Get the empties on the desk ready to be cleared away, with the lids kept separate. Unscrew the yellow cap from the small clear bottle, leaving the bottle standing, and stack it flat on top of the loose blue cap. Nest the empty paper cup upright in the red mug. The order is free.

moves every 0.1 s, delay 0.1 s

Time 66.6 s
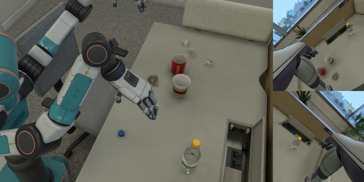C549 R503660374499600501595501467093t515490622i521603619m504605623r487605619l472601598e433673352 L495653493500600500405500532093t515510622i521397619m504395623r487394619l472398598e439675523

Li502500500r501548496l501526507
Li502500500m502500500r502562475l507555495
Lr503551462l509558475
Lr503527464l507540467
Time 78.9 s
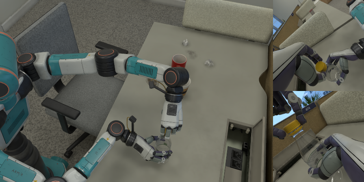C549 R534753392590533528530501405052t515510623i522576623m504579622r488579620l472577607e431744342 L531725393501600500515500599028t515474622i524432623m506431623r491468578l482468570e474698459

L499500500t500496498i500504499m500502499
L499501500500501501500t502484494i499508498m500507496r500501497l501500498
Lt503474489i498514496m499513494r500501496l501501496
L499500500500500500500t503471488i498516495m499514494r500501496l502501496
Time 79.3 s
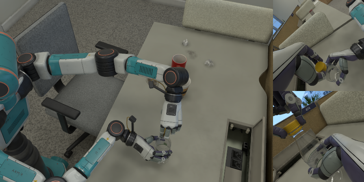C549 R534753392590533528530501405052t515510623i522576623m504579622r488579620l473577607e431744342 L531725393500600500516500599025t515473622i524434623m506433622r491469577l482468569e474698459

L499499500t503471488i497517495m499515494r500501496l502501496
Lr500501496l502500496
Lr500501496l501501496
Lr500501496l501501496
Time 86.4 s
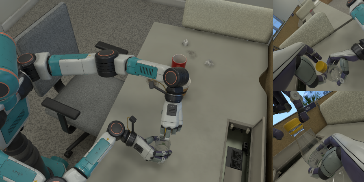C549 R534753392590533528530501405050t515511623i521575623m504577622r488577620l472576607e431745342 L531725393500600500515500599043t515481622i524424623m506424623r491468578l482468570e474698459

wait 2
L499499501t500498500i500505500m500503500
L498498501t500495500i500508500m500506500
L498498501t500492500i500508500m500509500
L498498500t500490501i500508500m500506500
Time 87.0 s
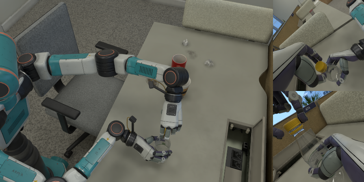C549 R534753392590533529530501405050t515511623i521575623m504577622r488577620l472576607e431745342 L531724393500600500515500599035t515478622i524429623m506428623r491468578l482468570e474699459

Lt500497501m500506500e500496500
L499499500500499500500t500501500m500502500
Rt499522495r500496500 L499500500500492500500t501493497i499507499m500505498r500501498l501500500
L500501501500482500500t502483494i498509498m500508497r500501496l501501496
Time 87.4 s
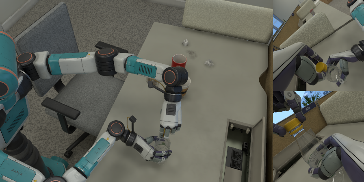C549 R534753392590533528530501405050t515511623i521574623m504577622r488577620l472576607e430744342 L530724393500600500513500599027t515475623i524434623m506432624r491468578l482468570e474698460

L500499501500468500500t503478492i498511497m500510496l502501496e499499537
L499499501500457500500r500501496l502501496e496493540
L499499500500453500500t504479493i498512497m499512496r500501496l502500496e494488531
L499499500500452500500r500501496l501500496e494483518
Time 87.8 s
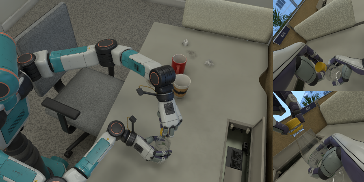C549 R534753392590534529530501405050t515511623i522574623m504577622r488577620l472576607e431745342 L530724393500600501463499593024t514473621i524435623m507433623r492470574l483469565e473697474

L500499500500452500500r500501496l501501496e495482507
L500499500500452500500r500501496l500501496e497480495
L500499500500450500500e498480483
L500499500500449499500r500501496e499480472
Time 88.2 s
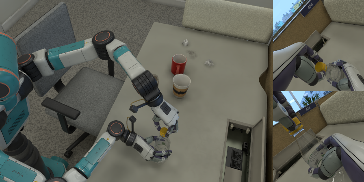C549 R534753392590533529530501405050t515511623i522574623m504577622r488577620l472576607e431745342 L530724393499600500415499553024t514473622i524435623m506434623r492471570l484470560e471690477

L500499500501448499500r500501496l501499498
L499499500501447500500
L499499500501446500500i498513497m500511496r500500497l500499499
L500499500501446500500e494498441
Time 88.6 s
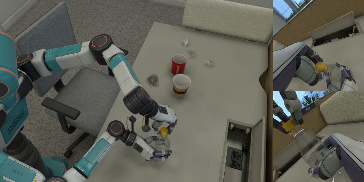C549 R534753392590533528530501405050t515511623i522574623m504577622r488577620l472576607e431744342 L529724392500600499405500469024t515473622i524435623m506434623r492472566l484469557e471684462

L499499499501453500500
Rt500522495m501499500r500495499l499496501 L499499499501466500500i498512497r500499497
L499499500501479500500
hold
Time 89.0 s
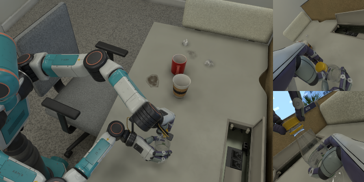C549 R534753392590533528530501405050t516511623i521574623m505577622r488577620l472576608e431745342 L530724392500600500441500419024t516473622i524435623m506434623r492471564l483469556e468684440

L499500500500498500500
hold
hold
L500498500
L500496500t501478492
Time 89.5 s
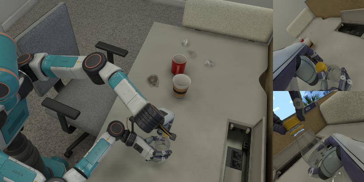C549 R534753392590533528530500405050t516511623i521574623m505577622r488577620l472576608e431745342 L530724392500600500444500417024t516473622i524435623m506434623r492471564l483469556e467685437

L499494500
Ri499483497l501497500 L500494500
L500494501
L500494500
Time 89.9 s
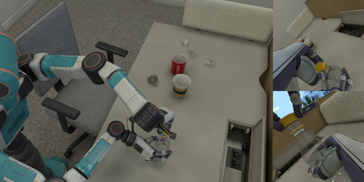C549 R534753392590534528530501405050t516511623i521574623m505577622r488577620l472576608e431745342 L530722392500600500444500417023t515473622i524435623m506434623r492471564l483469556e466684436

L500495500
hold
L499499500
hold
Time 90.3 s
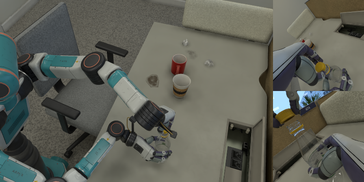C549 R534753392590534528530501405050t516511623i521574623m505577622r488577620l472576607e431745342 L530720392500600500444500417023t514473622i524435623m506434623r492471564l483469556e466684436

hold
hold
L498491504500503500500
L497483509500507500500
Rt498522494m499499499r500496500 L494480519500510500500
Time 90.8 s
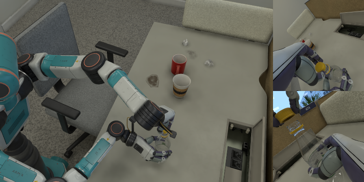C549 R534753392590534529530501405050t516511623i521574623m505577622r488577620l472576607e431745342 L529719392500600500443500418023t514473622i524435623m506434623r492471564l483469556e466683437

L491484527500513500500e502480548
R500498500 L489491537500515500500t503479493e496473561
R502495499 L486499544500516501500e493478568
R506494497 L482506545500517501500e492491568
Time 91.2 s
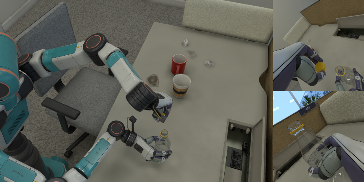C549 R534753392590534529530501405049t516512623i521575623m504577622r487577620l472576607e431745342 L526712403501600500428501430023t514473622i524436623m506434623r492471564l483469556e467674457

R511495496 L479511540500518501500
R519497492t497521495m500499500r501495499l502496500 L477519530500518501500
R525495490 L474523521500518501500
R528497489e507488511 L471529512500518501500
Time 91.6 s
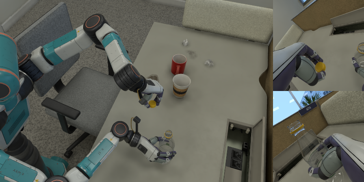C549 R540752390590533528530501405049t516512623i521575623m504577622r488577620l472576607e432743343 L518718421500600500413500451024t514473622i524436623m506434623r492471564l483469556e464674485

R530499488e508487513 L470534506500518501500
R530498487e508488515 L468537502500518500500
R528500488e508490516 L467539499500517500500
R523501491e507491516 L468540497500517501500
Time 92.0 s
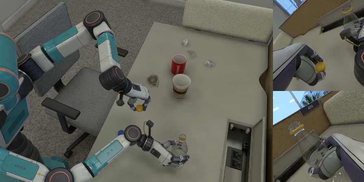C549 R552751384590533529530501405049t515511623i521575623m504577622r488577620l472576607e436738349 L505732425500600500403501477024t514473622i524436623m506434623r492471564l483469556e461681500

R517503493e506490514 L469540495500516501500
R511503495e504491509 L472538495499515500500t504480493m500510496e500522511
R506502496e503493506 L476537497499513500500
R503503498r500496500l500496501e501497503 L483534499500509501500
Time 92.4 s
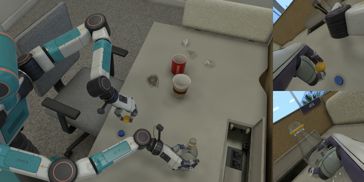C549 R560752381590533529530501405049t515511623i521575623m504577622r488577620l472576607e438734355 L493747423500600500400500499024t514473622i524436623m506434623r492471564l483469556e460689506

R501501500 L489529500500506501500t503478492
L494524500500503500500
L498518500
L499510499
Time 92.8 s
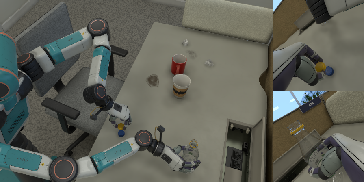C549 R562753381590533528530501405049t515512623i521575623m504577622r488578620l472576608e439733356 L486763423500600500401500512024t515473622i524435623m506434623r492471564l483469556e461696507

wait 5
L500499500
hold
hold
L500500500
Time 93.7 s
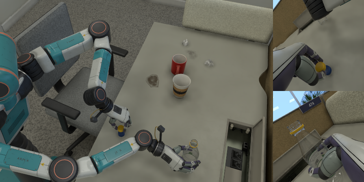C549 R562753381590533528530501405049t515512623i521575623m504577622r488578620l472576608e439733356 L486765423500600500401500512024t516473622i524435623m506434623r492471564l483469556e462698506

L500502500
L500504500
L499505500
L499505500
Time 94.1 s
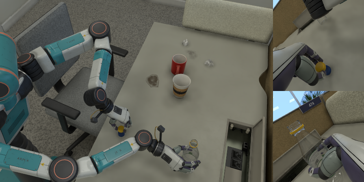C549 R562753381590533528530501405049t515512623i521575623m504577622r488578620l472576608e439733356 L486767423500600500401500512024t516473622i524435623m506434623r492471564l483469556e462698506

L499504499
L500504499
L500504500
L500504501
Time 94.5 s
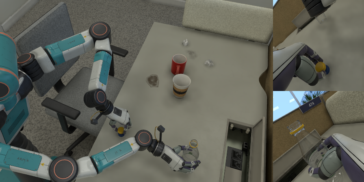C549 R562753381590533528530501405049t515512623i521575623m504577622r488578620l472576608e439733356 L486768423500600500401500512024t516473622i524435623m506434623r492471564l483469556e462699506

L500504500
L500504500
L500504500
L500504500
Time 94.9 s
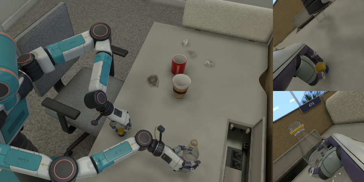C549 R562753381590533528530501405049t515512623i521575623m504577622r488578620l472576608e439733356 L486771423500600500401500512024t516473622i524435623m506434623r492471564l483469556e463700506

L499505500
L499505500
L499504500
L500499500
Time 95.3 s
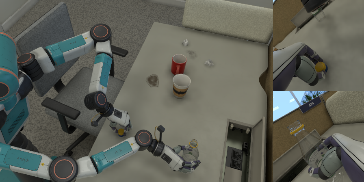C549 R561753381590533528530501405049t515512623i521575623m504577622r488578620l472576608e439733356 L486772423500600500401500512023t515473622i524435623m506434623r492471564l483469556e463702505

Rm501499500r500495499
hold
L499500500
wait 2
Rt498514498i500489499r500497500l501498500 Lt501486496i498508499m500507498r500500499
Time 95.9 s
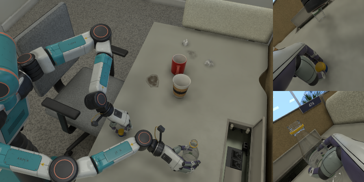C549 R562753381590533528530501405049t515512623i521575623m505577622r488577620l472576608e439733356 L486772423500600500401500512024t515473622i524435623m506434623r492471564l483469556e463702506

Rt500503500i500497500m500499500r500499500l500499500 Lt500497499i500502499m500502499r500500499
Rt500499500i500501500m500501500r500501500l500501500 Lt500501500i500499500m500499500r499500500l499500500
Lr499500500l500500499
Rm500502500r500501500l500501500 Lt501500500i500499500m500499500r500500499l501500500
Rt499500500i499500500m500502500r500501500l500501500 Lt500501500i500499500m500499500r501500500l501500500
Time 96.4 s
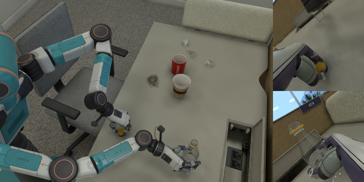C549 R561753381590533528530501405054t516509623i521577623m505578622r488579620l472577607e439733356 L486772423500600500401500512028t515475622i525433623m506432623r492471564l482469556e463702506

Rt499497499i500503500m500504500r500504500l500504499 Lt500503500i500495500m500496500
Rt499494499i500510500m500508501r500509500l500509498 Lt500507500i500488500m500492500r500500504l500500502
Rt499492499i500515499m499511501r500511500l501509498 Lt500509500i500487500m500490500r499501506l500500508
Rt500492499i500513498m499512500r500511500l500511497 Lt500510500i499489499m500490500r499499509l500499511
Rt500492500i500510498m499512500r500511499l500510496 Lt500510500i499492499m500490500r499498508l500499510
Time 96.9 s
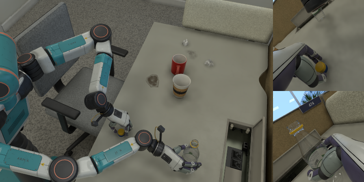C549 R562753381590533528530501405068t515503622i521587623m505586623r487587620l472585605e439733356 L486772423500600500401500512043t515481622i525423624m506425623r492471568l483469559e463702506

Rt500492500i500509498m500511500r500510500l499510496 Lt500511500i499491499m500490500
Rt500491500i500509497m500511500r500511500l499509495 Lt500511500i500490499m500489500r500499503l500500504
Rt500494500i500507498r500506501l500507496 Lt500511500i500490498m500489500r500499502l500499502
Rr500502500l500504498 Lt500511500i500490498m500489500l500499502
